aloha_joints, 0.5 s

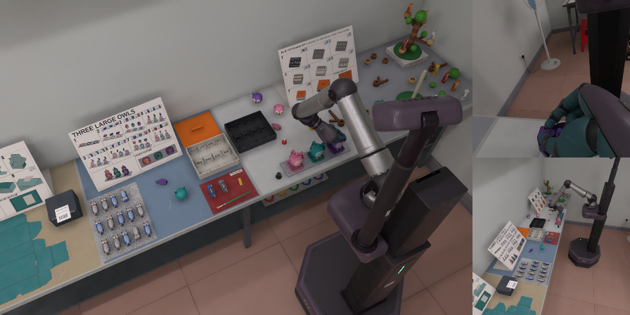R joints 1 64 5 80 -36 90 -135, 452 -131 88, -6 -76 -65, -100 8 0, 1, tips 16 35 124, 16 58 125, 6 45 64, -10 41 58, -22 41 52. Torso joints 680. Base. Camera -402 734 1526, 54 -21 -81, -43 -90 -5
[0.012, 1.122, 0.095, 1.403, -0.620, 1.575, -2.358, 0.01, 0.016, 0.035, 0.124, 0.016, 0.058, 0.125, 0.006, 0.045, 0.064, -0.010, 0.041, 0.058, -0.022, 0.041, 0.052, 0.680, 0.000, 0.000, 0.000]

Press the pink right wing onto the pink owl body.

[0.014, 1.113, 0.096, 1.411, -0.620, 1.576, -2.359, 0.05, 0.015, 0.032, 0.124, 0.015, 0.061, 0.125, 0.006, 0.043, 0.068, -0.010, 0.040, 0.063, -0.021, 0.039, 0.056, 0.680, 0.000, 0.000, 0.000]
